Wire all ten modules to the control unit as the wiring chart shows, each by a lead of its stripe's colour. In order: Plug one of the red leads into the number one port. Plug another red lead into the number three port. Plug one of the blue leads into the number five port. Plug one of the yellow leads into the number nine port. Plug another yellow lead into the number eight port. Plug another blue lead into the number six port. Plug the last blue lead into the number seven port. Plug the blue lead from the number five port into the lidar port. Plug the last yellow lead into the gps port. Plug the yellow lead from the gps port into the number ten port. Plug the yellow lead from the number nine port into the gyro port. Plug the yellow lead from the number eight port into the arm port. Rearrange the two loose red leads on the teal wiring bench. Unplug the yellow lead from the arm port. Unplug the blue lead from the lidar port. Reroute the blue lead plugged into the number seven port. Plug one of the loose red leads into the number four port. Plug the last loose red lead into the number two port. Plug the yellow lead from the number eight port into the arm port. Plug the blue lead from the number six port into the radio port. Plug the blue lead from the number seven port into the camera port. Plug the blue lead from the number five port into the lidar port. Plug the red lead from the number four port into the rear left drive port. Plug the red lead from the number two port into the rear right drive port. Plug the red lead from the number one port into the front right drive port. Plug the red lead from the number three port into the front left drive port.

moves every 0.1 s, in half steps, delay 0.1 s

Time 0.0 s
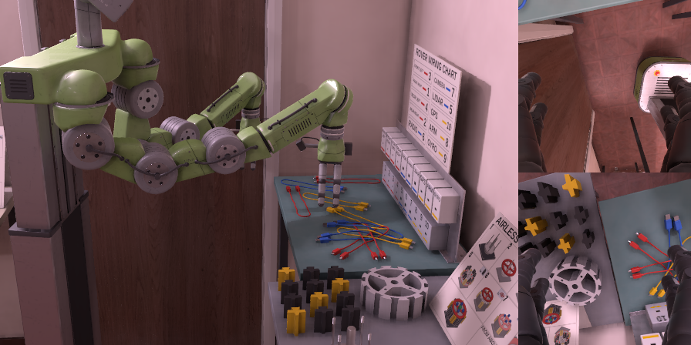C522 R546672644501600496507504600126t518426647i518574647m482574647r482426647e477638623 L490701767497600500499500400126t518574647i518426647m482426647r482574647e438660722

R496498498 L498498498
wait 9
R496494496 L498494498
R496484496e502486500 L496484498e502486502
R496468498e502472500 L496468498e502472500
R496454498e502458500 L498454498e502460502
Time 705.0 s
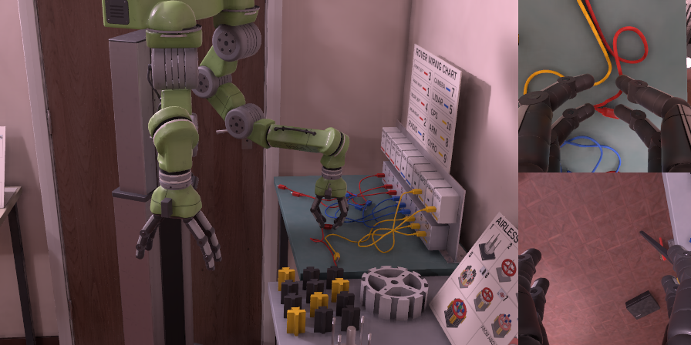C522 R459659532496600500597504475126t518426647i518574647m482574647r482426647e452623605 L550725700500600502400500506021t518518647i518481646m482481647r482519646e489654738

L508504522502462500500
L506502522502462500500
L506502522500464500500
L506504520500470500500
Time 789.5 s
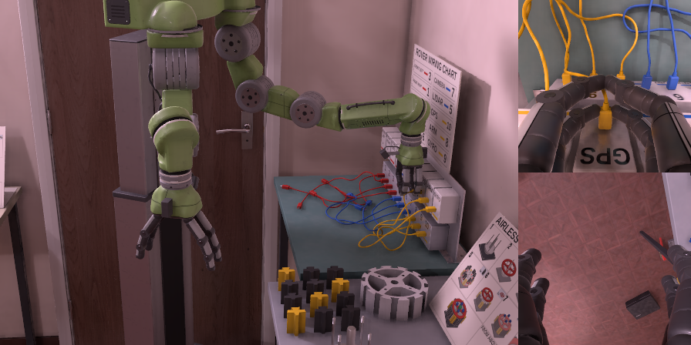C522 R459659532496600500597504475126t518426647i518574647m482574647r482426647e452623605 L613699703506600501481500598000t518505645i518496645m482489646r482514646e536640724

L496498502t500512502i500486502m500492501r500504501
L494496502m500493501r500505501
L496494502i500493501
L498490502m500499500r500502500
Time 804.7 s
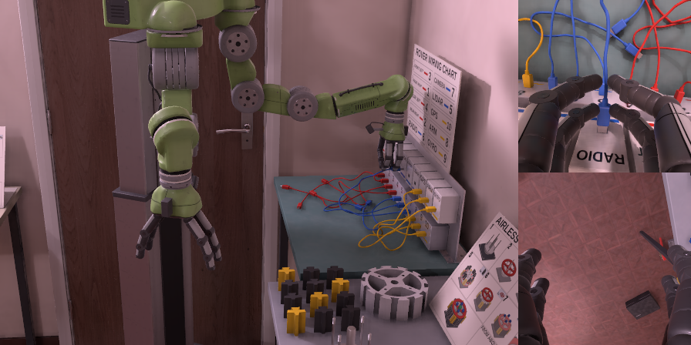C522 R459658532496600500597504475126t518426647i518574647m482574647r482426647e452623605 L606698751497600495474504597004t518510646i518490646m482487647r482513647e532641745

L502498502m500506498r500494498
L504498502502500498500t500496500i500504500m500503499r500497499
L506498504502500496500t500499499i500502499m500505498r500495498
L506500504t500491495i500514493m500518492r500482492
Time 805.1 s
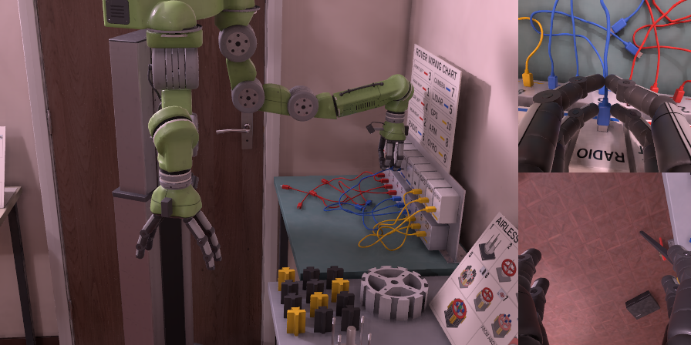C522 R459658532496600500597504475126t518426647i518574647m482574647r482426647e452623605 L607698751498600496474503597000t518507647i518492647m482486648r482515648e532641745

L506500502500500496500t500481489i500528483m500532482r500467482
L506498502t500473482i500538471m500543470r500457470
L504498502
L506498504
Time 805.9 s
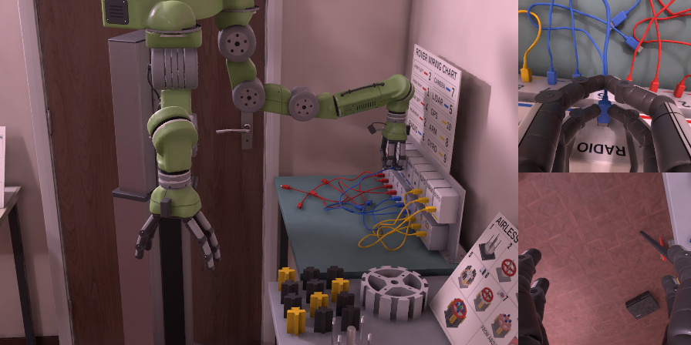C522 R459659532496600500597504475126t518426647i518574647m482574647r482426647e452623605 L609698751499600497474503597000t518504645i518495645m482489646r482511646e534641745

L512496504
L514498504
hold
hold
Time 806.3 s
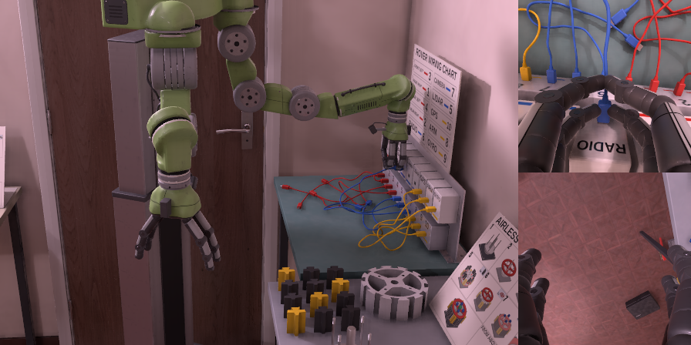C522 R459658532496600500597504475126t518426647i518574647m482574647r482426647e452623605 L610698751499600497475503597000t518504645i518495645m482489646r482511646e535641745

L506496502
hold
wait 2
L504498502
L502498502
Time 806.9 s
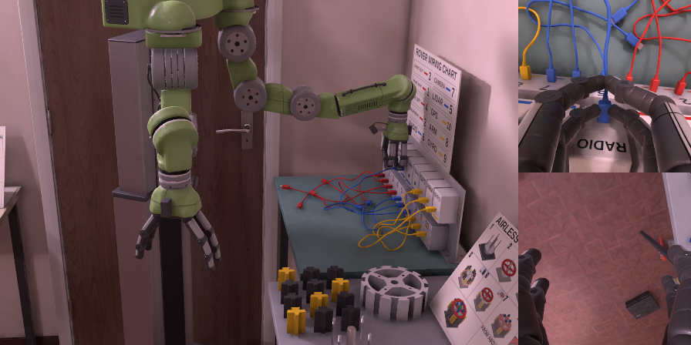C522 R459658532496600500597504475126t518426647i518574647m482574647r482426647e452623605 L610698751500600497474503597000t518504645i518495645m482489646r482511646e534641745

L498498502
L496500500
L494500500
hold
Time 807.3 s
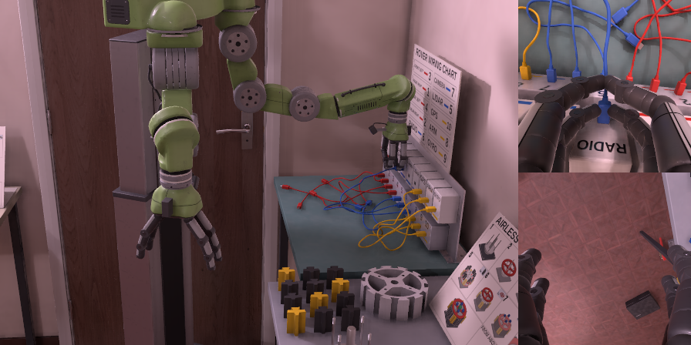C522 R460658532496600500597504475126t518426647i518574647m482574647r482426647e452623605 L609698751500600497474503597000t518504645i518495645m482489646r482511646e533642745

L494498502
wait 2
L498498502t500476484i500534474m500539473r500461473
L500498502t500488492i500521487m500526485r500474485
Lt500505499i500499498m500504497r500496497
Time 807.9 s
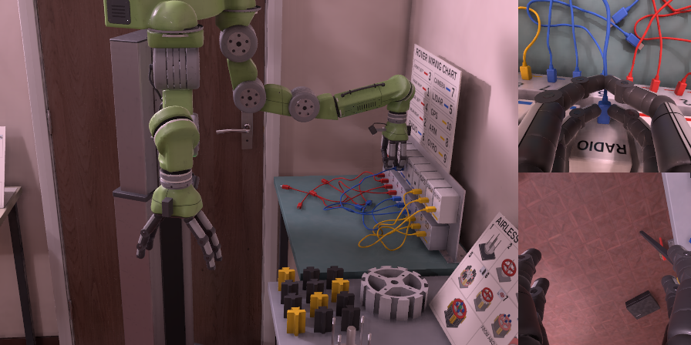C522 R460658532496600500597504475126t518426647i518574647m482574647r482426647e452623605 L609698751500600496474503597000t518504645i518495645m482489646r482511646e533642745

Lt500514502i500487502m500493501r500507501
L498498502i500486502m500492500r500508500
L494494502m500492501r500508501
L496490502m500496500r500504500
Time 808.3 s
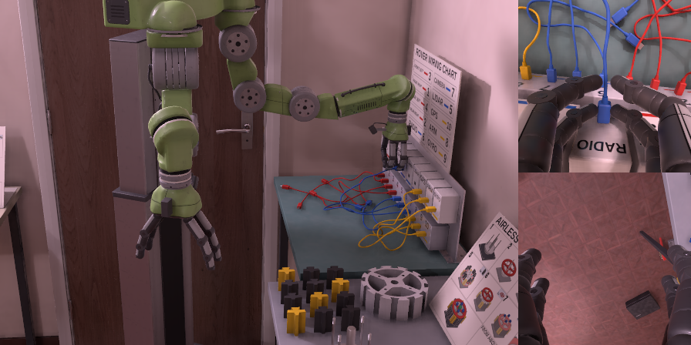C522 R459658532496600500597504475126t518426647i518574647m482574647r482426647e452623605 L609698751500600496474503597016t518517646i518485646m482483647r482517646e533641745

L496484504500502500500m500499500r500501500
L486474512500506502500m500501500r500499500
L470470525500510502500
L451478533498520500500
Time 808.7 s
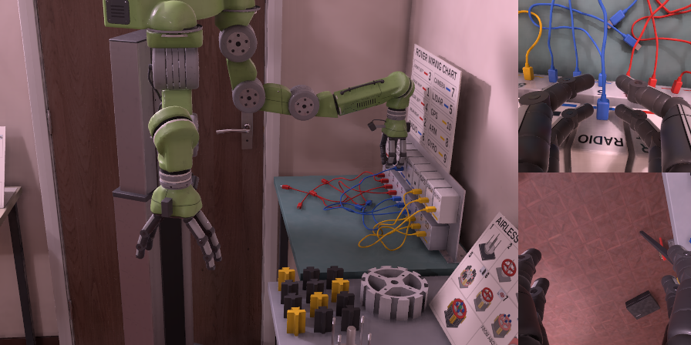C522 R460658532496600500597504475126t518426647i518574647m482574647r482426647e452623605 L608693752500600497477503597021t518519647i518482646m482481647r482519646e531640746

L437492537498530500500
L435506533500536502500
L440516525500538502500
L444522521498536502500
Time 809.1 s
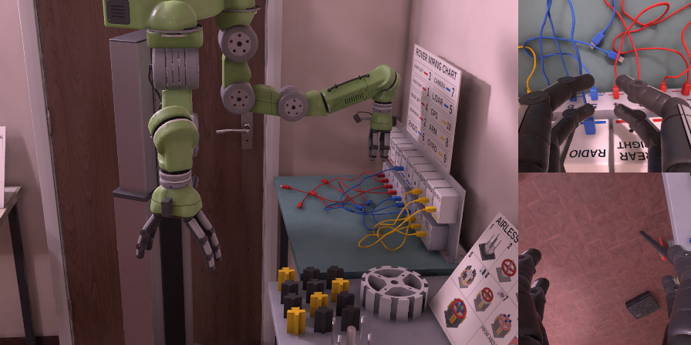C522 R459658532496600500597504475126t518426647i518574647m482574647r482426647e452623605 L598692758499600496495504600021t518519647i518481646m482481647r482519647e523643747

L446524521498536502500
L444522521500536502500e454516499
L442524521500536502500e452514499
L442524519500536502500
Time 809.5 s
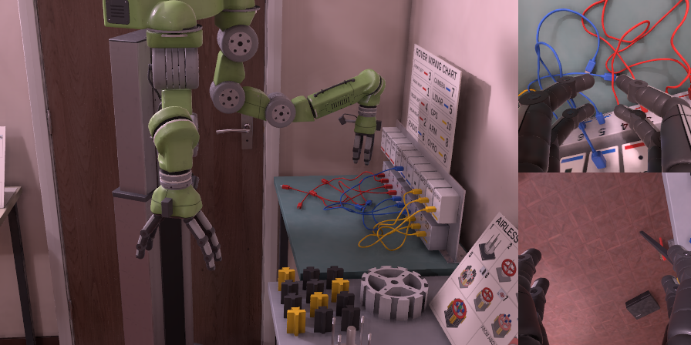C522 R460658532496600500597504475126t518426647i518574647m482574647r482426647e452623605 L587697762498600496522504597021t518519647i518481646m482481647r482519647e513648748

L446528519500536502500
L458544511498536500500
L474564498498534500500
L496574486500524502500
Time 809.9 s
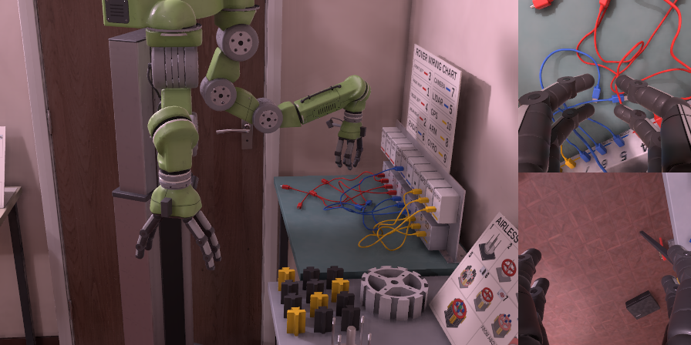C522 R459658532496600500597504475126t518426647i518574647m482574647r482426647e452623605 L576705764497600496550505587021t518519647i518481646m482481647r482519647e502656747

L512576478502516502500
L518566476500510500500
L518552480500506498500
L516538484
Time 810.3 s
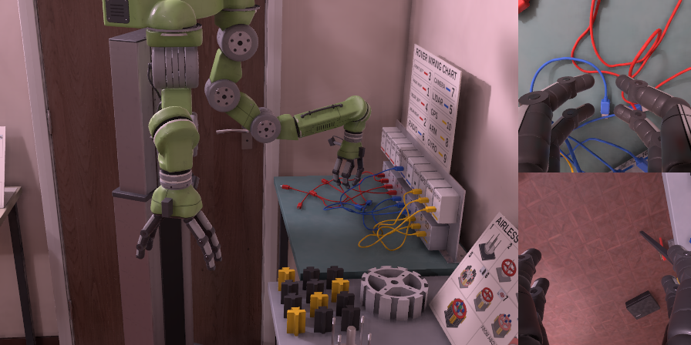C522 R460658532496600500597504475126t518426647i518574647m482574647r482426647e452623605 L579720759495600497559506580021t518519647i518481646m482481647r482519647e504661746

L512528488
L510520490
L508516492
L506510496
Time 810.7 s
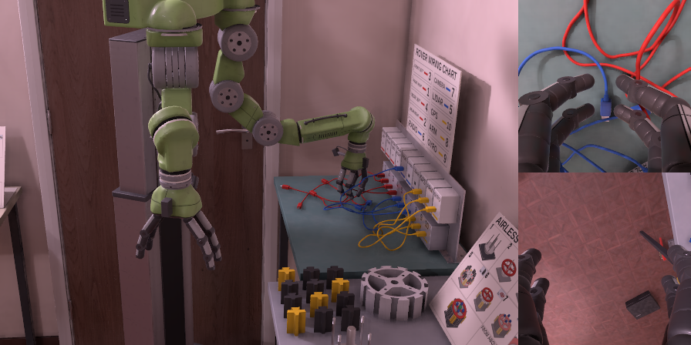C522 R459658532496600500597504475126t518426647i518574647m482574647r482426647e452623605 L582726756495600497560505580021t518519647i518481646m482481647r482519647e506662745

L502506498
hold
hold
hold
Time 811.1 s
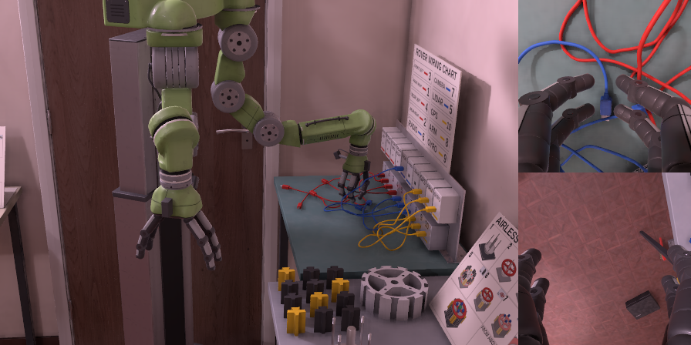C522 R460658532496600500597504475126t518426647i518574647m482574647r482426647e452623605 L583728755495600497560505580021t518519647i518481646m482481647r482519647e506662745

L500500502m500501500r500499500
L500502500
L500506500
L500510500502500498500
L502514500
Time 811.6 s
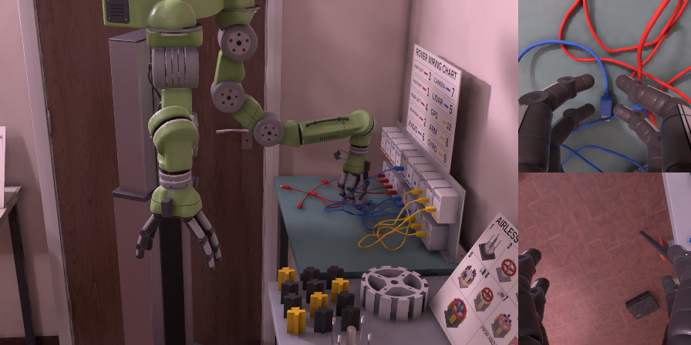C522 R459658532496600500597504475126t518426647i518574647m482574647r482426647e452623605 L583728755496600497560505580021t518519647i518481646m482482647r482518646e506663745

L502516500502502496500
L502514500
L500514500502500498500
L500514500
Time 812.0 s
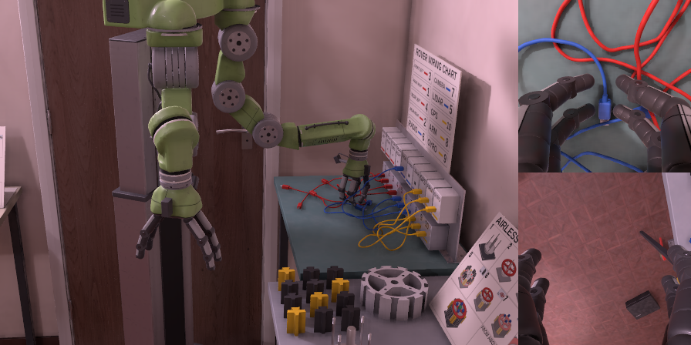C522 R459658532496600500597504475126t518426647i518574647m482574647r482426647e452623605 L583732755497600499561503580021t518519647i518481646m482482647r482518646e505664744

L500512502
L500508502
L498506502
hold
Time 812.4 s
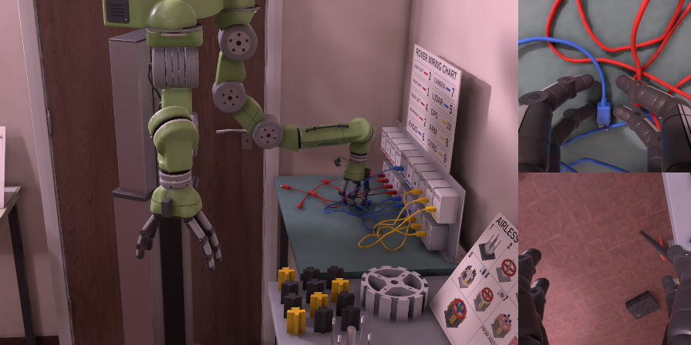C522 R459658532496600500597504475126t518426647i518574647m482574647r482426647e452623605 L584734754498600499560502580021t518519647i518481646m482482647r482518646e506664744

L498502502
hold
hold
Lt500495500i500504500m500505500r500495500
L498502502
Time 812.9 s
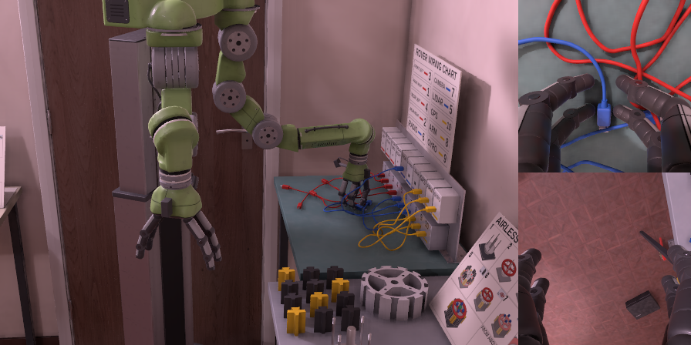C522 R459658532496600500597504475126t518426647i518574647m482574647r482426647e452623605 L584734755498600499560502580020t518518647i518482646m482483647r482517646e505664744

Lt500495500i500504500m500505500
L496502502t500495500i500505500m500501500r500498500
Lr500501500
Lt500497498i500504498m500507497r500494498
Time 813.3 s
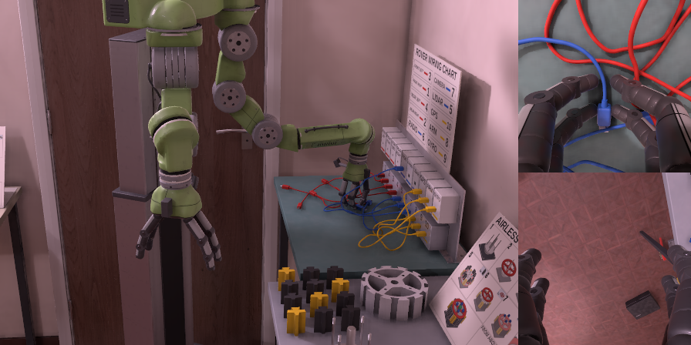C522 R459659532496600500597504475126t518426647i518574647m482574647r482426647e452623605 L584734755498600499560502580007t518511647i518487646m482485647r482515647e505664744

Lt500489495i500516493m500520492r500481493
Lt500482491i500525487m500530485r500470486
Lt500477487i500531480m500538477r500462477
hold
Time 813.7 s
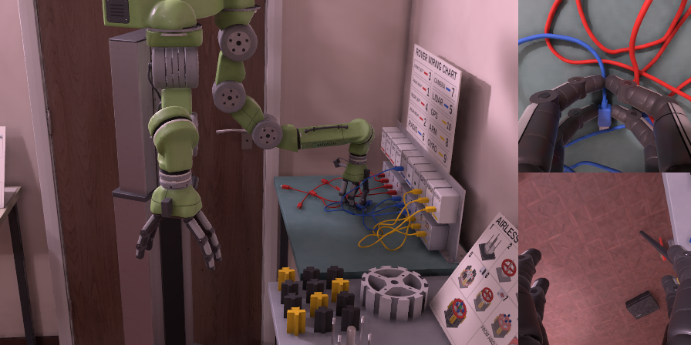C522 R459658532496600500597504475126t518426647i518574647m482574647r482426647e452623605 L583734755498600499560502580000t518507645i518493644m482487646r482513646e505664744

Lt500481489i500526484m500534480r500466481
Lt500484491i500523487m500531483r500469483
Lt500485492i500521488m500529484r500471485
Lt500486492i500520489m500528485r500472486
Lt500487493i500519490m500527487r500473487
Li500518490m500526487r500474487
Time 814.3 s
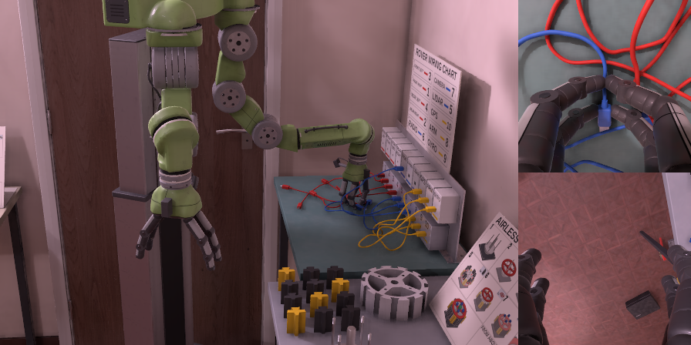C522 R459658532496600500597504475126t518426647i518574647m482574647r482426647e452623605 L583734755498600499560502580000t518506645i518493644m482488646r482513646e505664744

Li500518491r500474488
Lt500488494i500517491m500526487r500475488
L498500502m500525488
L494498506r500476489
L490496510t500489494i500516492m500524488
L488492512r500477489
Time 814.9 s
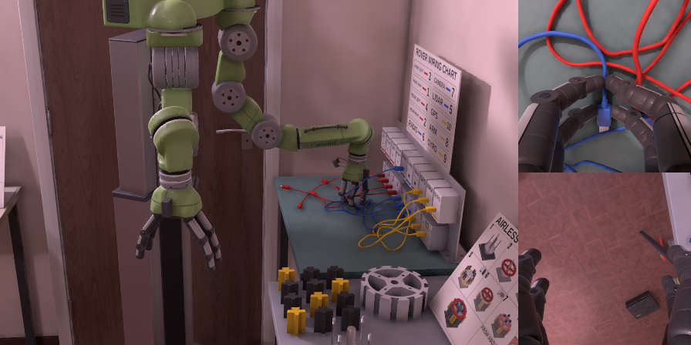C522 R460659532496600500597504475126t518426647i518574647m482574647r482426647e452623605 L582734755498600499560502580000t518507645i518493644m482487647r482513646e504664745

L488488512t500489495i500515493m500524489
L486484514m500523489r500477490
L488476514
L490470512t500490495m500523490r500478490
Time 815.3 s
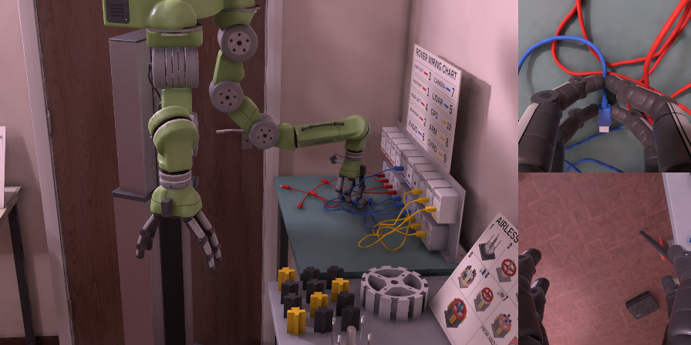C522 R459658532496600500597504475126t518426647i518574647m482574647r482426647e452623605 L580731758498600499560502580000t518507645i518493644m482487647r482514647e502664745

L492470508i500513494m500521491r500479491
L496472506t500495498i500507497m500515495r500485495
L496480504m500515494
hold
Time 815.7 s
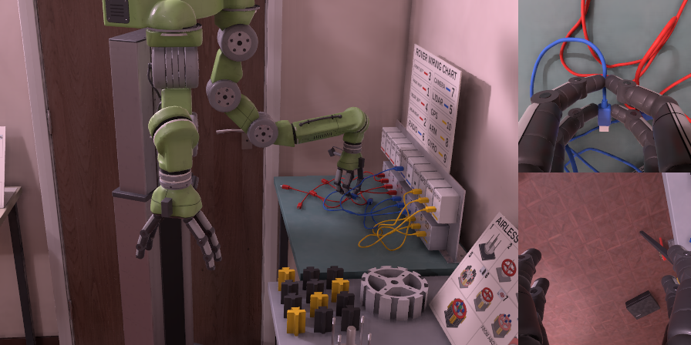C522 R459658532496600500597504475126t518426647i518574647m482574647r482426647e452623605 L579725759498600499560502580000t518507645i518493645m482487647r482514647e501663745

Lt500495498i500506498m500514495r500486495
Lt500496498i500505498m500513495r500488495
Lt500497499i500503499m500511496r500489496
Lt500499500i500501500m500509497r500491497
L498492502500498500500r500492497
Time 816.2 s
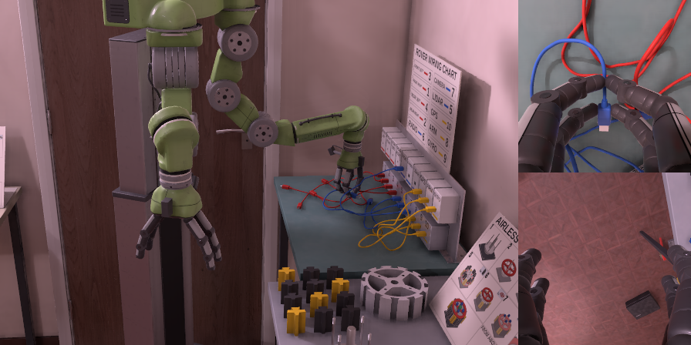C522 R459658532496600500597504475126t518426647i518574647m482574647r482426647e452623605 L579725759498600499560502580000t518507646i518493645m482487647r482514647e501663745

L498484500500496500500t500499500i500499500m500508498r500493498
L498468500500490498500m500507498r500494498
L496452498500486498500i500499500
L496434496498480496500t500500499
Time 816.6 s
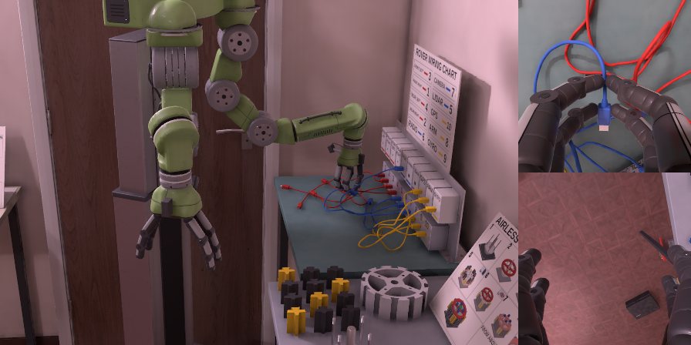C522 R460658532496600500597504475126t518426647i518574647m482574647r482426647e452623605 L579720759499600499556501583001t518508646i518491645m482486648r482514648e501661745

L496420494498474496500m500506498r500495499
L500422488498468496500
L506434478498466498500t500503501i500499501m500504498
L511454466498466498500r500494498
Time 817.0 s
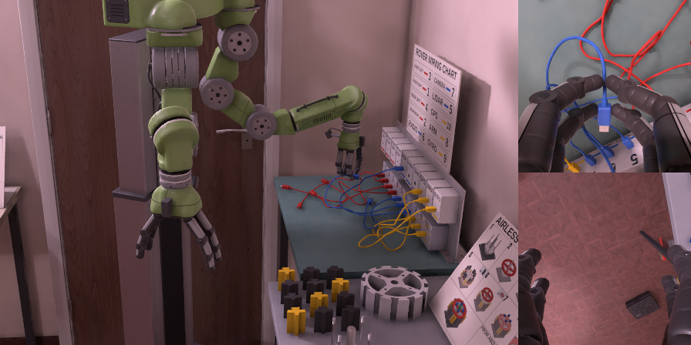C522 R459658532496600500597504475126t518426647i518574647m482574647r482426647e452623605 L578704757503600499538500592001t518508645i518491646m482486648r482515648e500654744

L515470458498466498500m500505498r500493498
L519482454498464498500m500506497r500493497
L523486452498464496500m500507497r500492497
L531490449498464496500m500508497r500492497
